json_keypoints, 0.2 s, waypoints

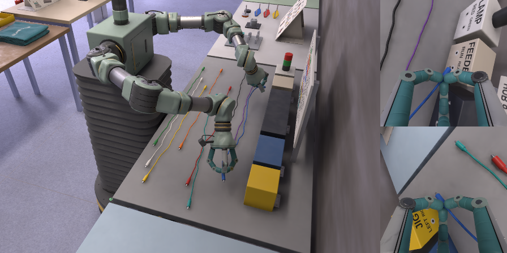R 602 -405 78, 21 -55 -81, -29 76 -59, 5, tips 0 -9 131, 10 5 132, -10 4 132. L 641 229 78, 35 48 -81, 47 66 59, 5, tips 0 9 131, 10 -4 132, -10 -5 132. Base. Camera 733 -1167 896, -25 74 -62, 95 32 1
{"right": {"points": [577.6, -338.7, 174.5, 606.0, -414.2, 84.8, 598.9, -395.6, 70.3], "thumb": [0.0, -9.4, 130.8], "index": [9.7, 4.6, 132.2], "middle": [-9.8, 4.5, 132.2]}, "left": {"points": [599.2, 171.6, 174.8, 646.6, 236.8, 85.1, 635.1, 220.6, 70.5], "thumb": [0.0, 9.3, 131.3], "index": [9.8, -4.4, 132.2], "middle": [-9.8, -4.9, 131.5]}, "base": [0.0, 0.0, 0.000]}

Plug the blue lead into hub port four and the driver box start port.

{"right": {"points": [575.7, -336.5, 180.9, 606.9, -408.6, 89.7, 600.4, -393.8, 77.9], "thumb": [0.0, -8.1, 130.2], "index": [2.9, 1.9, 127.1], "middle": [-1.8, 1.6, 126.4]}, "left": {"points": [597.4, 170.3, 180.8, 646.9, 231.9, 90.0, 636.9, 219.2, 78.1], "thumb": [0.0, 6.8, 130.0], "index": [2.0, -1.5, 127.0], "middle": [-1.8, -1.9, 126.5]}, "base": [0.1, 0.1, 0.000]}
